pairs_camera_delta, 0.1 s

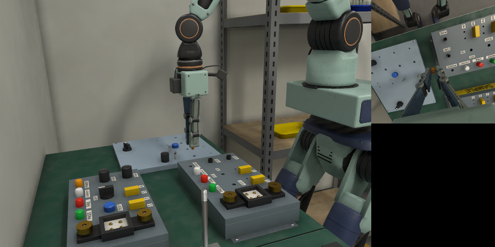R 18 39 824, 4 96 28, 33 26 -91, 14. Base. Camera 348, -3 -96 -28

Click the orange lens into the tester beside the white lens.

position x=-4 y=+11 z=-43 rotation rx=-0.4 ry=+0.0 rz=+0.0 grip=-14 | base forward=+0 left=+0 turn_left=+0.0
